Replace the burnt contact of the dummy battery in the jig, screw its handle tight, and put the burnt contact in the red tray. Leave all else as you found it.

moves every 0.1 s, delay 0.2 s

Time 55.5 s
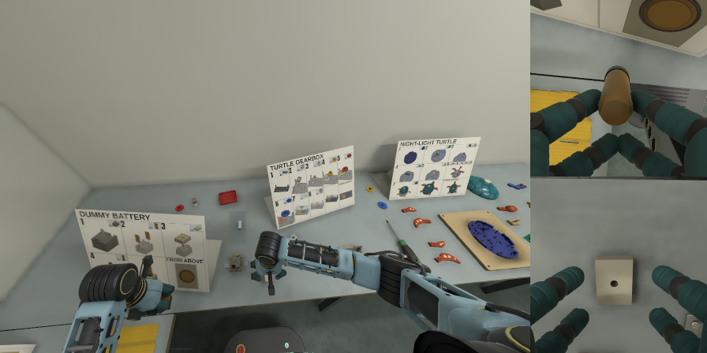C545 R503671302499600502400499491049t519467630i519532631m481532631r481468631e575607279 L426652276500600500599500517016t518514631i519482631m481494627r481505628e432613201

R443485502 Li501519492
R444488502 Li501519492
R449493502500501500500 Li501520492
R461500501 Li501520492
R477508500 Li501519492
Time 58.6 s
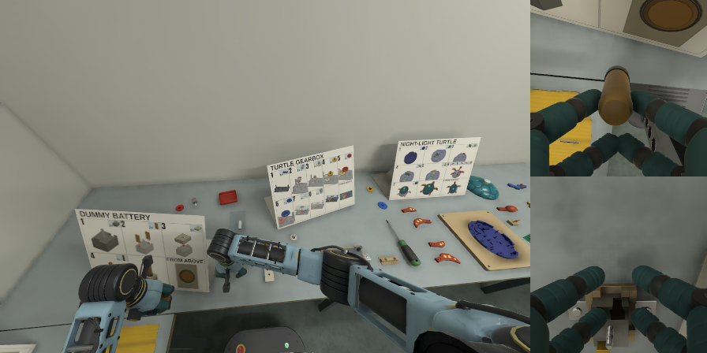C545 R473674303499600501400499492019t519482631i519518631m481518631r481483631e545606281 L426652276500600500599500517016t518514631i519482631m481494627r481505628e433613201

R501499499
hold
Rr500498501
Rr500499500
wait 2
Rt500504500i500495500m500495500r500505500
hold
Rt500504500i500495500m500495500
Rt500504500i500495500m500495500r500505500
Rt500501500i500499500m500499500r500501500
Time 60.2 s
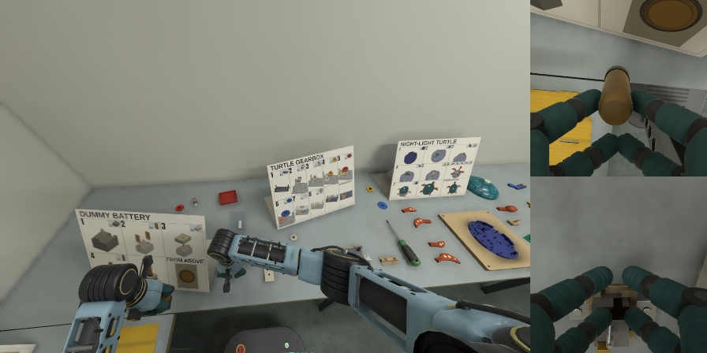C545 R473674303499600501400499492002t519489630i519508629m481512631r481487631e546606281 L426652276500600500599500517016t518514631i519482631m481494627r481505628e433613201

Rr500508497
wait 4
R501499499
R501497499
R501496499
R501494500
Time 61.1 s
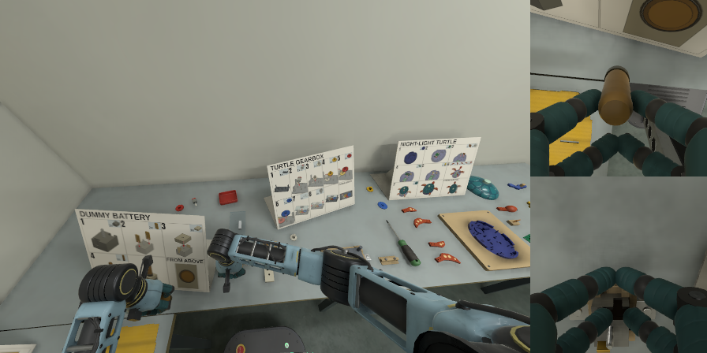C545 R473674303499600501400499492000t519491629i519505629m481511631r481487631e546606281 L426652276500600500599500517016t518514631i519482631m481494627r481505628e433613201

R501492500
R501491500
R501490499
R501491499
R501491499
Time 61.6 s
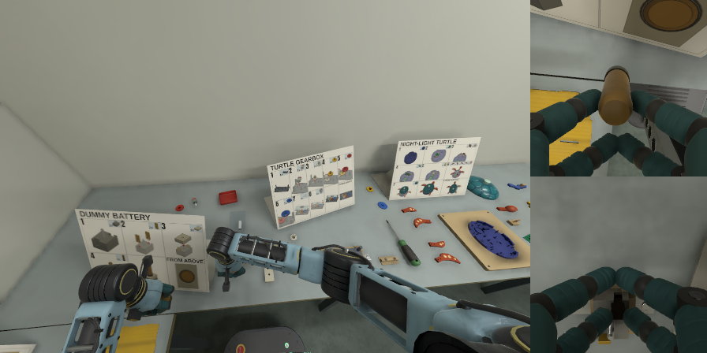C545 R473671303499600501400499492000t519491629i519505629m481511631r481487631e546606281 L426652276500600500599500517016t518514631i519482631m481494627r481505628e433613201

R501493499
R500495499
R500496499
hold
hold
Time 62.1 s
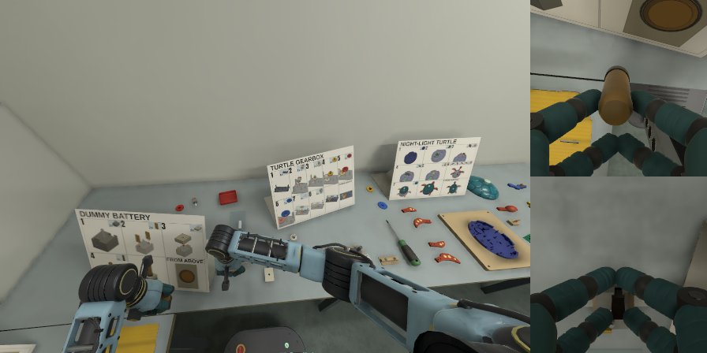C545 R473668303499600501400499492000t519491629i519505629m481511631r481487631e547605282 L426652276500600500599500517016t518514631i519482631m481494627r481505628e433613201

hold
R507500494
R513500489
R520499482
R525499477
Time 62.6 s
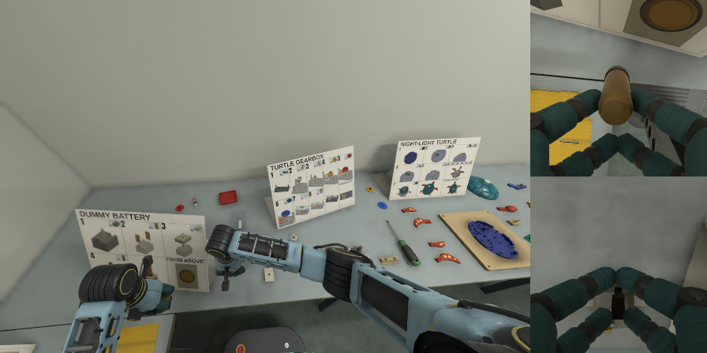C545 R475668301499600501400499492000t519491629i519505629m481511631r481487631e549606282 L426652276500600500599500517016t518514631i519482631m481494627r481505628e433613201

R527500474
R527504474
R521512479
R515519486
R508520493
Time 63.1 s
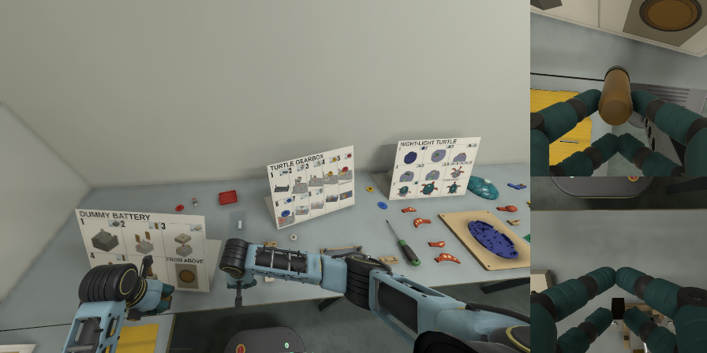C545 R485669292498600502400498492000t519491629i519505629m481511631r481487631e561610278 L426652276500600500599500517016t518514631i519482631m481494627r481505628e433613201

R504516497
R501511498
R501508499
hold
hold
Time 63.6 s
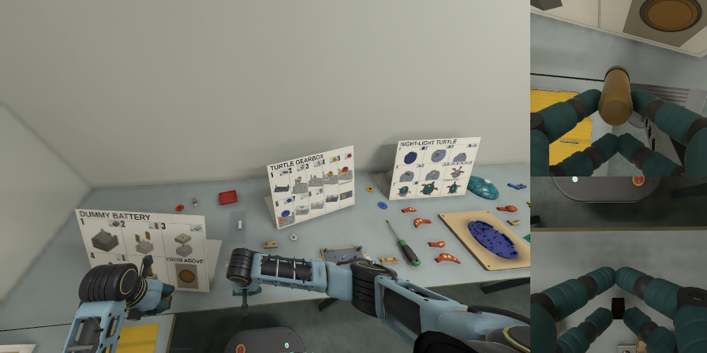C545 R487676290499600501400499492000t519491629i519505629m481511631r481487631e562611276 L426652276500600500599500517016t518514631i519482631m481494627r481505628e433613201

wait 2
Rt500501500i500500499m500493497r500507497
Rt500496501i500505501m500499499r500502499
Rt500492502i500511502m500505500r500496500
Rt500491501i500512502m500507500r500494500
Rt500493501i500510502m500507500r500494500
Rm500504500r500496500
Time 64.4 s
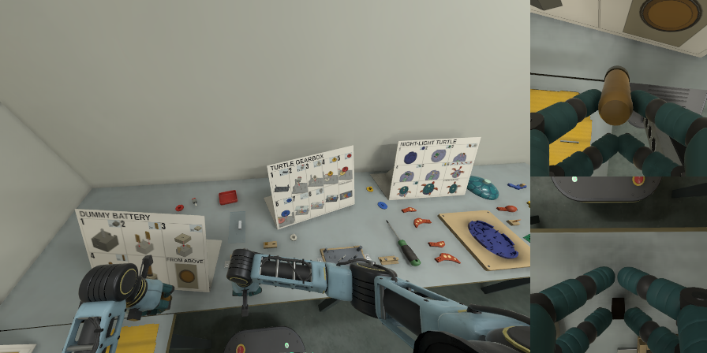C545 R487676290499600501400499492008t519486631i519511630m481514631r481486631e562611276 L426652276500600500599500517016t518514631i519482631m481494627r481505628e433613201

hold
hold
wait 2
R501496499r500501500
R501489499
R504481503
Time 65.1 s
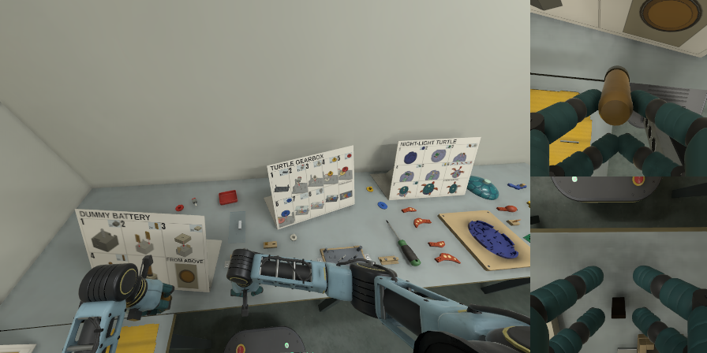C545 R487676290499600501400499492021t519481631i519518631m481519631r481481631e562611276 L426652276500600500599500517016t518514631i519482631m481494627r481505628e433613201

R507475511
R514477525
R520483542
R525491553
R528495558
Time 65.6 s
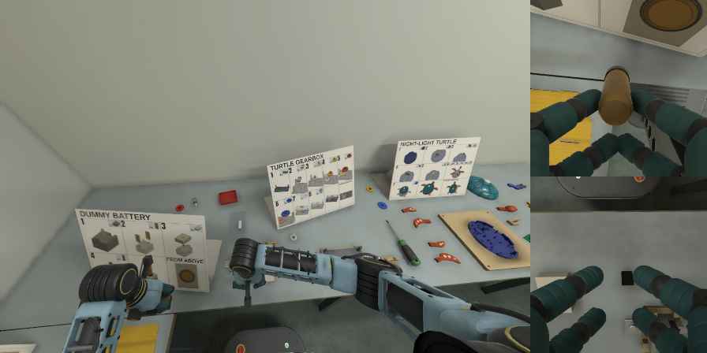C545 R491667298499600501400499492021t519481631i519518631m481519631r481482631e566609280 L426652276500600500599500517016t518514631i519482631m481494627r481505628e433613201

R529497556
R527499552
R522503541
R515508528
R509508515
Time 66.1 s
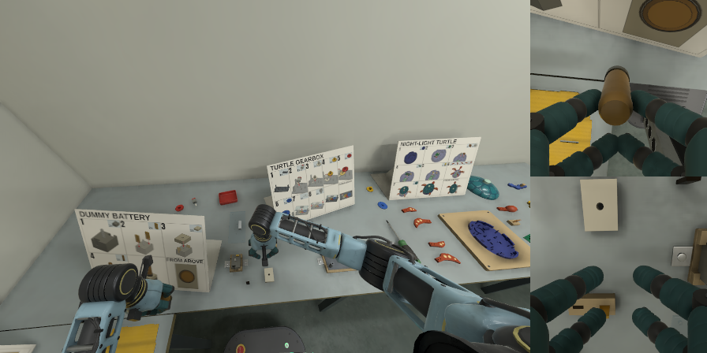C545 R503667321499600501400499492021t519481631i519518631m481519631r481482631e570603286 L426652276500600500599500517016t518514631i519482631m481494627r481505628e433613201

hold
hold
hold
R500500499
hold
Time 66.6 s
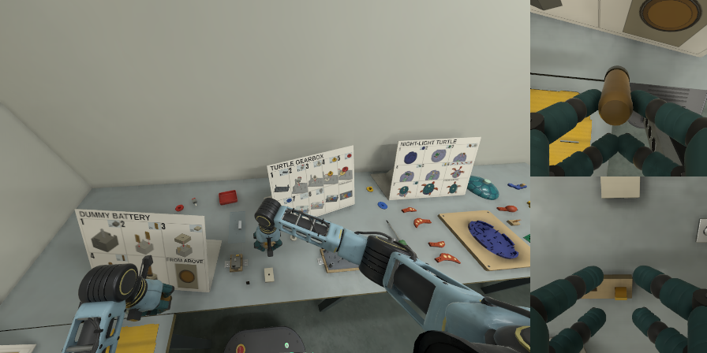C545 R505669325499600501400499492021t519481631i519518631m481519631r481482631e570603287 L426652276500600500599500517016t518514631i519482631m481494627r481505628e433613201

R500500499
hold
R501501499
R500506499
R499512499
R499514499
R500513499
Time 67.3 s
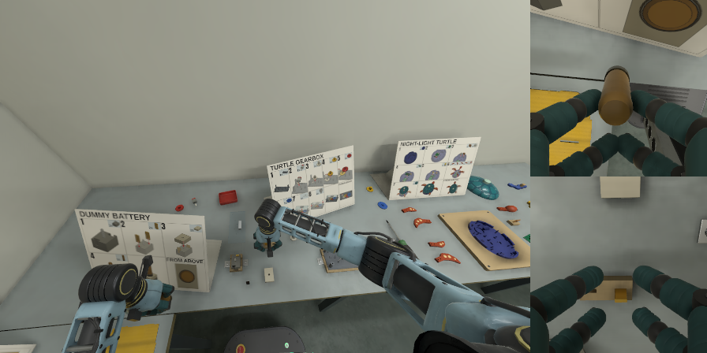C545 R504671325499600501400499492021t519481631i519518631m481519631r481482631e569603286 L426652276500600500599500517016t518514631i519482631m481494627r481505628e433613201

R500511499
R500510499
hold
hold
hold
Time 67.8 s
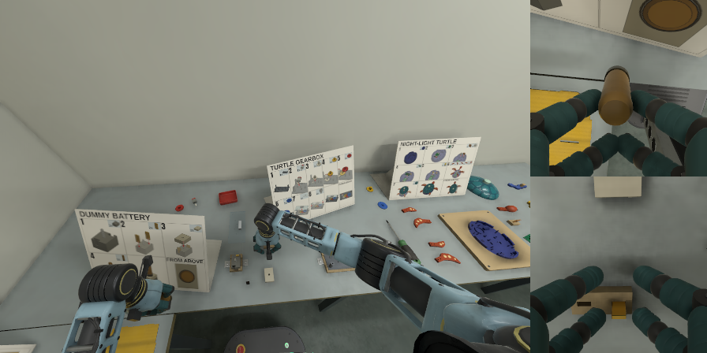C545 R504676325499600501400499492021t519481631i519518631m481519631r481482631e567604285 L426652276500600500599500517016t518514631i519482631m481494627r481505628e433613201

hold
Rt500505500i500495500m500495500r500505500
hold
Rt500505500i500495500m500495500r500505500
Rt500505500i500495500m500495500r500505500
Rt500501500i500498500m500499500r500501500
Rt500504499i500494498m500494498r500506498
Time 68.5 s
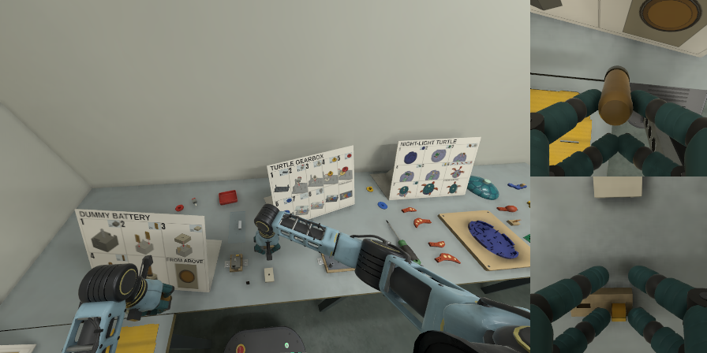C545 R504676325499600501400499492011t519486631i519514631m481514631r481486631e568604285 L426652276500600500599500517016t518514631i519482631m481494627r481505628e433613201

Rt500506497i500489495m500489495r500511495
Rt500509496i500485493m500484493r500516493
Rt500507496m500485493r500515493
Ri500492496
hold
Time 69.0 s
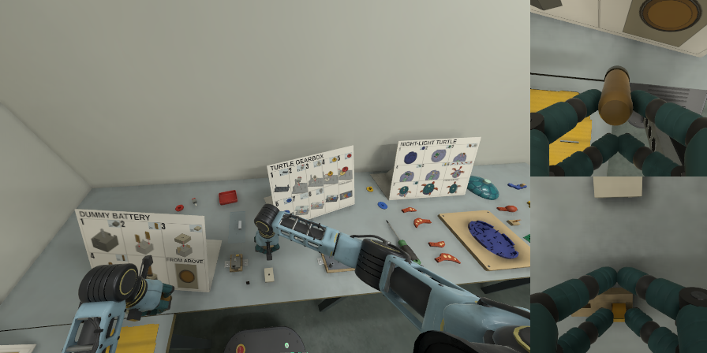C545 R504676325499600501400499492000t519493629i519505628m481512630r481489630e568604285 L426652276500600500599500517016t518514631i519482631m481494627r481505628e433613201

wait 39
R501496499
R500490499
R499480499
R498470497
R488467490
R473472479
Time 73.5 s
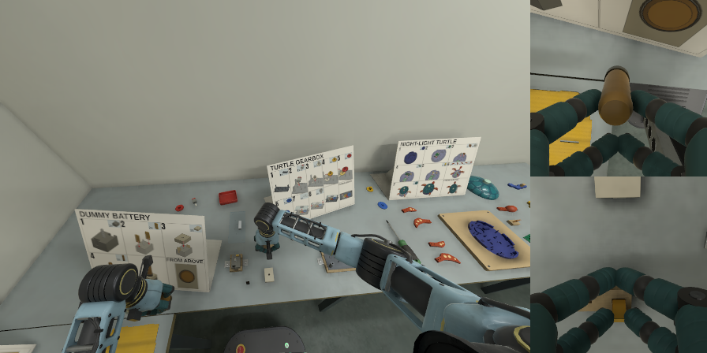C545 R504672325499600501400499492000t519493628i519505628m481512630r481489630e569603286 L426652276500600500599500517016t518514631i519482631m481494627r481505628e433613201

R458480468
R449489462
R446495460
R447499460500501499500
R456504467e463500493
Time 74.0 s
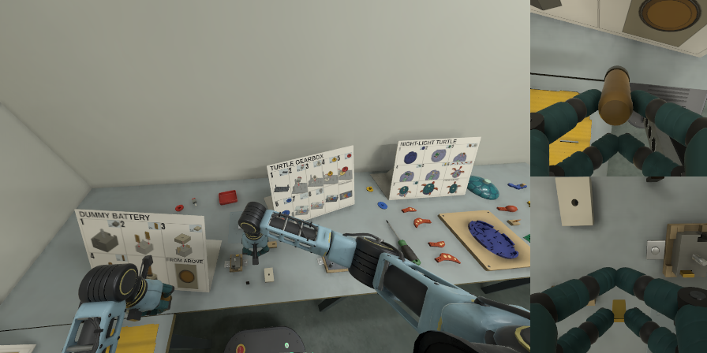C545 R489662314499600501400499492000t519493628i519505628m481512630r481489630e558604286 L426652276500600500599500517016t518514631i519482631m481494627r481505628e433613201

R469512476
R484517486
R494517493
R499512497
R501506499
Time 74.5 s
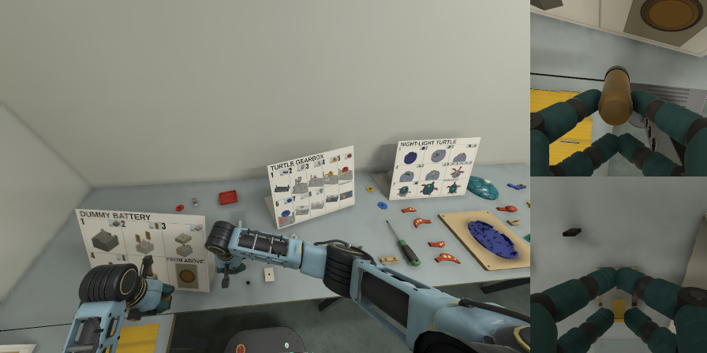C545 R474667303500600501400501493000t519493628i519505628m481512630r481489630e547605283 L426652276500600500599500517016t518514631i519482631m481494627r481505628e433613201

hold
R501500500
hold
hold
hold
R501500499
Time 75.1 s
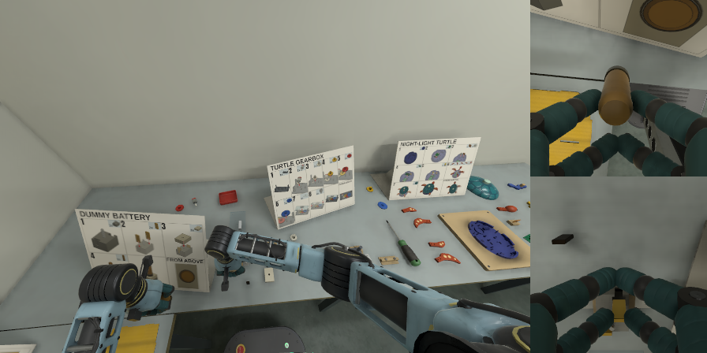C545 R473669303500600501400500493000t519493628i519505628m481512630r481489630e546605282 L426652276500600500599500517016t518514631i519482631m481494627r481505628e433613201

R501501499
R502502499500499501500
hold
R502501499
R501501500500500500500
R501502500
R501502500
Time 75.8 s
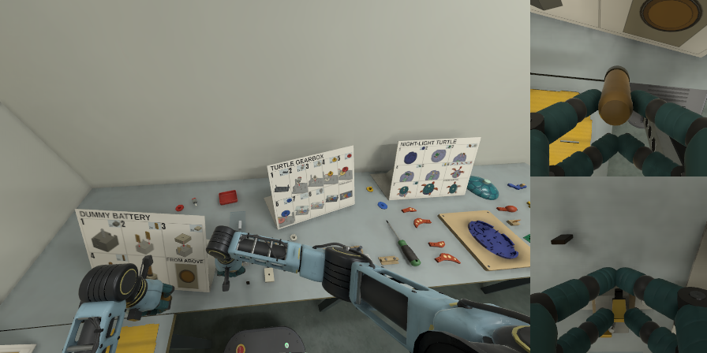C545 R474670303499600501400499492000t519493628i519505628m481512630r481489630e547605282 L426652276500600500599500517016t518514631i519482631m481494627r481505628e433613201

R501502500
hold
R501501499
R501501499
R501502499
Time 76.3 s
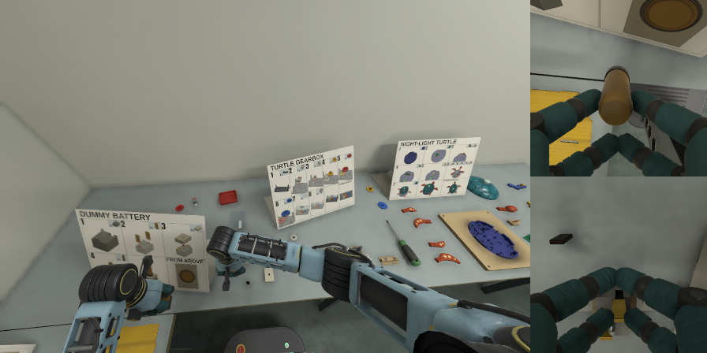C545 R474671303499600501400499492000t519493628i519505628m481512630r481489630e546605282 L426652276500600500599500517016t518514631i519482631m481494627r481505628e433613201

R500504499
R500505499
R501505499
R501504499
R502504499
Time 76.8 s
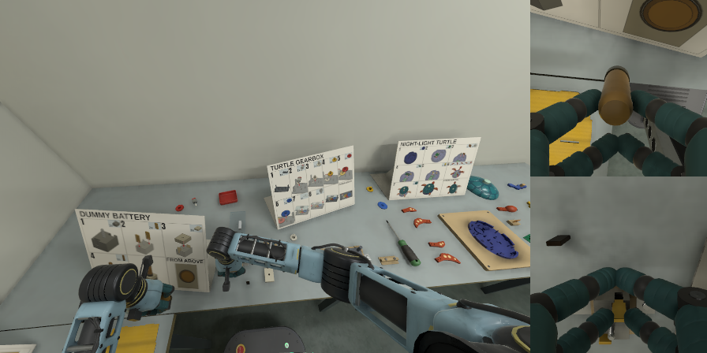C545 R473673303499600501400499492000t519493628i519505628m481512630r481489630e546606282 L426652276500600500599500517016t518514631i519482631m481494627r481505628e433613201

R501504499
hold
hold
hold
hold
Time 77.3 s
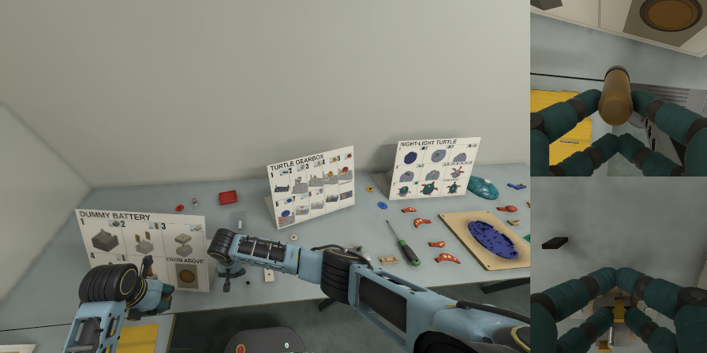C545 R474674303499600501400499492000t519493628i519505628m481512630r481489630e546606281 L426652276500600500599500517016t518514631i519482631m481494627r481505628e433613201

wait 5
Rt500502499i500497498m500489495r500511495
Rt500495501i500505501m500498498r500502498
Rt500490502i500512503m500505500r500494500
Rt500490502i500513503m500507501r500493501
Rm500507501r500493501
Rt500497501m500504501r500493501
hold
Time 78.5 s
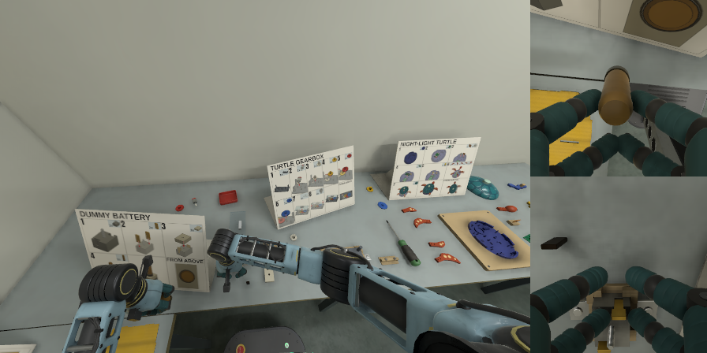C545 R474674303499600501400499492017t519483631i519516631m481517631r481484630e546606281 L426652276500600500599500517016t518514631i519482631m481494627r481505628e433613201

Rr500495501
R502498499
R502496499
R501493500m500499500r500499501
R500491500r500502500
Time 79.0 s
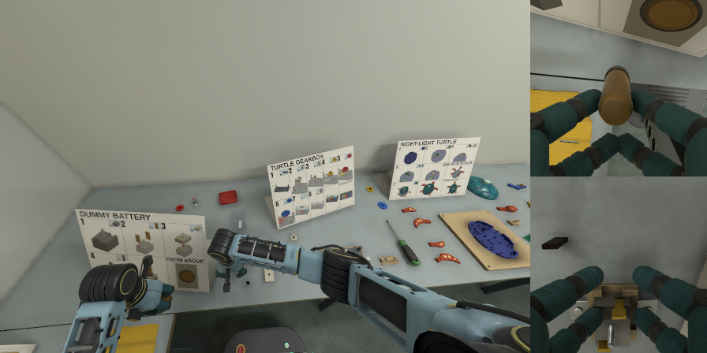C545 R474674303499600501400499492020t519482631i519518631m481519631r481479631e546606281 L426652276500600500599500517016t518514631i519482631m481494627r481505628e433613201

R500490499r500503500
R501490499
R501492499
hold
hold
